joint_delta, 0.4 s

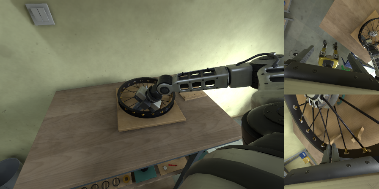R joints 62 79 -86 113 71 -35 97, 453 -299 77, 50 32 -80, -68 -43 -59, 4. L joints 135 12 -91 64 -52 115 -119, 400 48 510, 0 0 -100, 0 -100 0, 110. Torso joints 486. Base. Head -39 39. Camera 106 -54 510, 60 -49 -63, -63 -77 0

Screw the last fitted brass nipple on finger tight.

R516480505491514435510515 B500500500 E501500
